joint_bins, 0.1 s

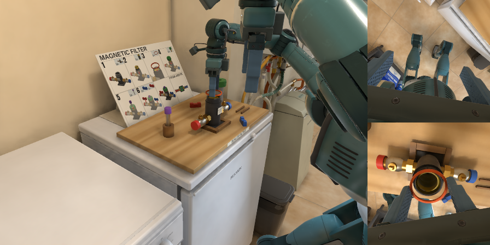R joints 133 59 -113 99 -66 101 46, 425 -315 158, 0 0 -100, -13 -99 0, 58. L joints 136 22 -84 82 133 -115 73, 345 75 331, 0 0 -100, 0 -100 0, 110. Torso joints 255. Base. Camera 391 572 474, 14 -88 -45, -99 -16 0

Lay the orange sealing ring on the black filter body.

127 128 128 129 127 127 129 92 128 128 128 128 128 128 128 255 128 128 128 128
